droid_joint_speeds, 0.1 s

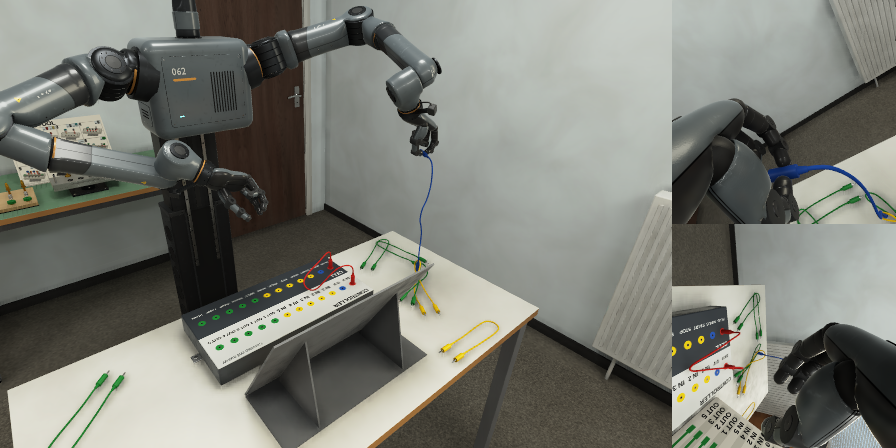R joints 38 75 -87 140 -10 -19 0, 379 -21 313, 70 25 -67, -34 94 0, 35, tips 16 21 124, 26 72 124, 6 72 124, -13 40 67. L joints 100 86 -112 91 -103 90 -60, 521 448 410, 0 0 -100, 13 -99 0, 1, tips 17 -33 107, 25 -56 108, 6 -45 65, -13 -42 58. Torso joints 876. Base. Camera 1216 -447 763, -68 57 -46, 63 77 2

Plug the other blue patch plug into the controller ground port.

[-0.08, -0.04, 0.05, -0.04, 0.01, 0.01, -0.06, 0.64, 0.000, 0.000, 0.000, 0.000, 0.000, 0.000, 0.000, 0.000, 0.000, 0.000, 0.000, 0.000, -0.01, -0.03, -0.03, -0.01, 0.01, -0.04, 0.02, 1.00, 0.000, 0.000, 0.000, 0.000, 0.000, 0.000, 0.000, 0.000, 0.000, 0.000, 0.000, 0.000, 0.081, 0.000, 0.000, 0.00]
